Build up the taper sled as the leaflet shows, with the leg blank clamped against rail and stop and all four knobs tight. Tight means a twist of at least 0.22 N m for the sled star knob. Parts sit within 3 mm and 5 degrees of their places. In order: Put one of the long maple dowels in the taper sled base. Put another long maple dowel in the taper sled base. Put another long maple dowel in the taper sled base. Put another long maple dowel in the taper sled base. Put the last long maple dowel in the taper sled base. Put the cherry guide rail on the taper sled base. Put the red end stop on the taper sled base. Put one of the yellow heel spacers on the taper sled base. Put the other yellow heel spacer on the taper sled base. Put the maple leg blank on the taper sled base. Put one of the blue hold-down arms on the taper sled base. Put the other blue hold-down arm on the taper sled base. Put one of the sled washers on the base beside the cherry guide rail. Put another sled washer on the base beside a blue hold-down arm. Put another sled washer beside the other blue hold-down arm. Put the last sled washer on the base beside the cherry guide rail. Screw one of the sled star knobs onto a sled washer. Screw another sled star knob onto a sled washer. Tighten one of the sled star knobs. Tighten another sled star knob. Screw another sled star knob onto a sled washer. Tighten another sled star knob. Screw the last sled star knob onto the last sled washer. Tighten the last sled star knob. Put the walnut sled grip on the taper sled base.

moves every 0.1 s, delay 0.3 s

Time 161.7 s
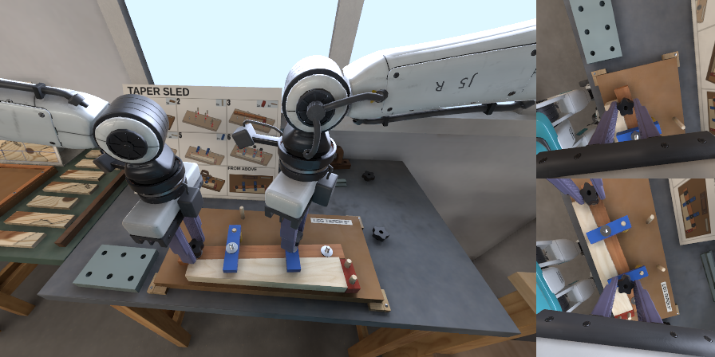C542 R513589302500600500548500588034e586508289 L464598301500600500515500599034e395509281

R500502500
hold
hold
R500501500500525500504e498493497 L500501500500525500504
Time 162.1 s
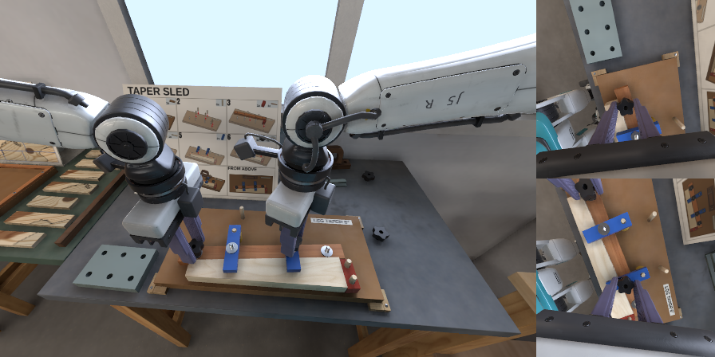C542 R513593302500600500548500588034e586510290 L464598301500600500515500599034e395509281

R500501500500549500500 L500501500500549500500
R500501500500556500500e496487495 L500501500500556500500e498508502
R500501500500556500500 L500501500500557500500
R500501500500556500500e495486494 L500501500500558500500
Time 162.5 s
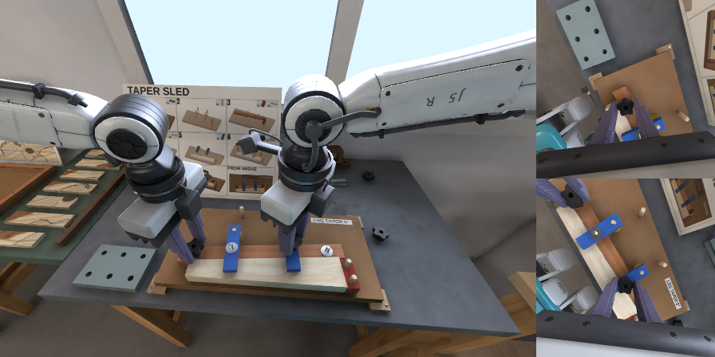C542 R513593302500600500569500572034e585509289 L464598301500600500539500592034e395510281

R500501500500556500500 L500501500500557500500e498508502
R500501500500557500500 L500501500500557500500
R500501500500557500500e492484492 L499501499500558500500e498506501
R500501500500556500500 L499501499500557500500
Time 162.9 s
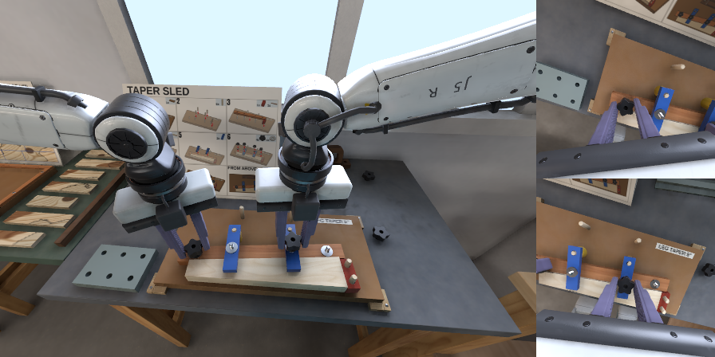C542 R513593302500600500600500495034e583503287 L464598301500600500595500530034e394513282

R499501500500556500500 L499501499500557500500
R499501500500557500500e488483490 L499501500500558500500e499506501
R499501500500557500500 L499501500500558501500
R499501500500556500500 L498501500500557501500
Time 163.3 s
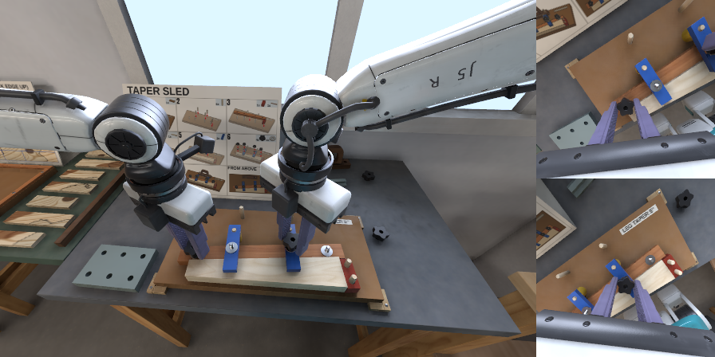C542 R513593302500600500561500421034e580496284 L465598301500600500585500447034e393516282

R499501500501556500500e483482487 L498501500500556500500e498506501
R499501500500556500500 L498501500500557500500
R499501500500556500500e480483485 L498501500501557500500
R499501501500556500500 L498501501501557500500e499504500
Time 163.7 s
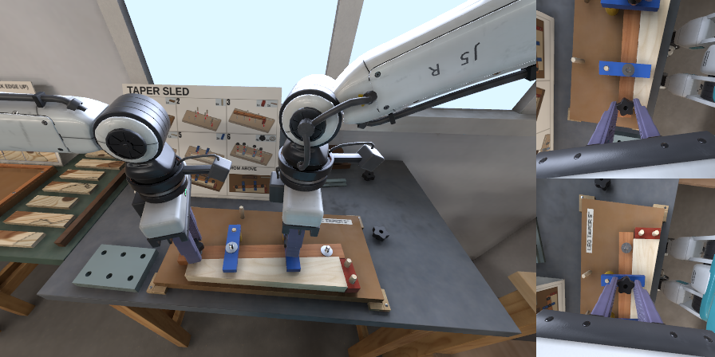C542 R513593302500600500479500402034e574489279 L465598301500600500513500401034e392519283

R499501501500557500500e484489489 L498501501501557500500
R499501501500557500500e492495495 L498501501501557500500
R500501501500556500500e496498498 L498501501501557501500
R500501501500556500500e499500500 L499501501501556500500
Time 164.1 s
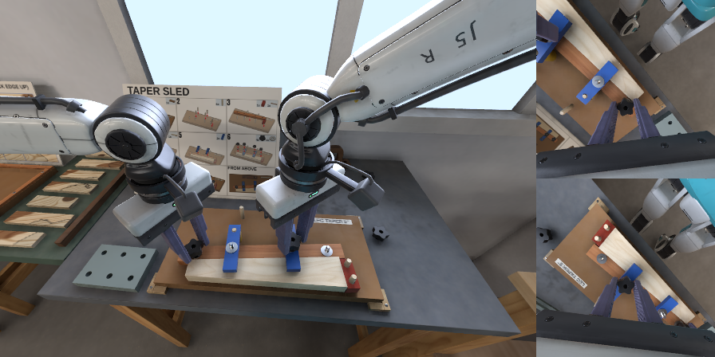C542 R513594302500600500412500452034e566481273 L465598301500600500433500426034e392522284

R500501501500556500500e499500500 L499501501500556500500
R500501501500556500500e499501500 L499501501500557501500
R500501501500556500500e499500500 L499501501500557500500
R500501501500556500500e500501501 L499501501500557500500
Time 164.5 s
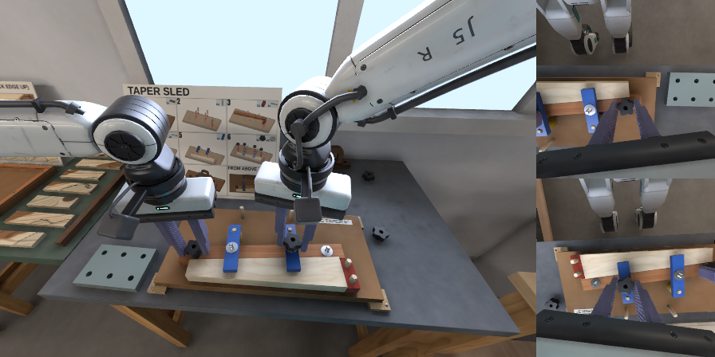C542 R513594302500600500407500536034e564480271 L465598301500600500400500503034e391524284

R500501501500553500500e495498498 L500501501501553500500
R500501501500533500500 L500501501500533500500
hold
R500501501500501500500 L500501501
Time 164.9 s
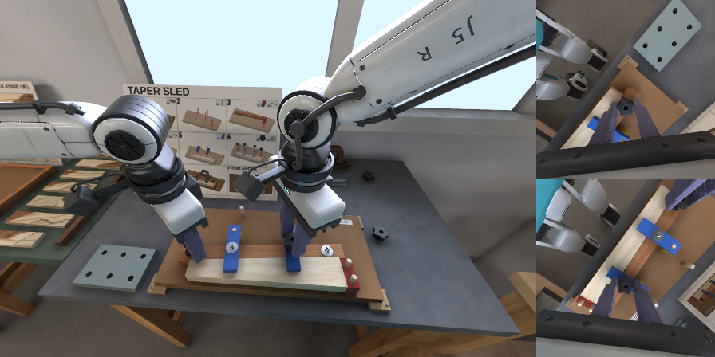C542 R513594302500600500466500594034e563479271 L464598301500600500437500578034e391526284

hold
R500501501500499500514 L500501501500500500514
R500501501500499500509 L500501501500500500509
hold
hold
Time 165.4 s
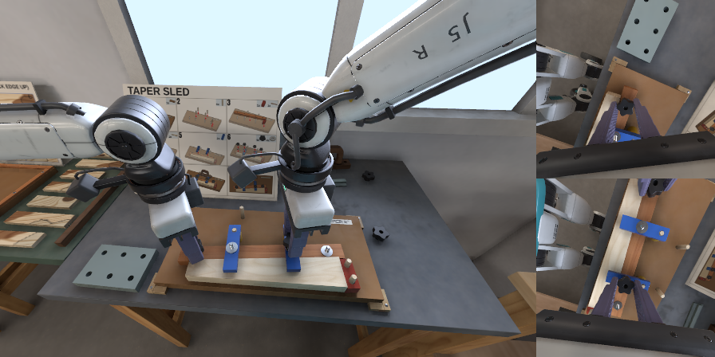C542 R513594302500600500485500599034e562479270 L464598301500600500453500589034e391527284

hold
hold
R500499499500496500500 L500500500500496500500
R500500499500479500500 L500500500500476500500
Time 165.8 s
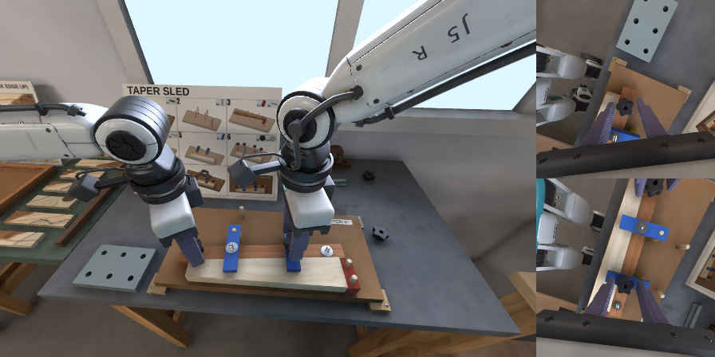C542 R513594302500600500485500599043e562479270 L464599301500600500454500589044e391527284

R500500500500460500500 L500500500500454500500
R500500500500451500500 L500500500500445500500e501494499
R500500500500449500500 L500500500500443500500
R500500500500450500500 L500500500500443500500
